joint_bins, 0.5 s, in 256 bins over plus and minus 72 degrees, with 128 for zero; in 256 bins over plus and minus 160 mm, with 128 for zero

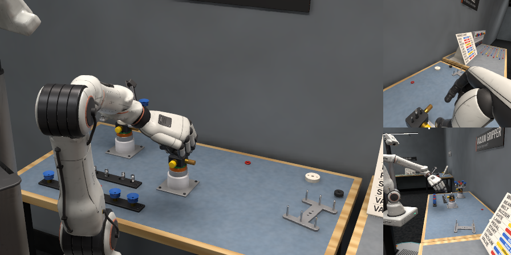R joints -43 -20 134 -74 61 116, 493 196 184, 42 28 -86, 67 -74 9, 24, tips 22 35 176, 21 99 178, 9 61 105, -14 57 93, -30 56 84. Torso joints 405. Camera -455 -955 917, 60 69 -41, 76 -65 1

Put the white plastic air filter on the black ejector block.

135 125 125 138 122 105 45 128 128 128 128 128 128 128 128 128 128 128 128 128 128 128 128
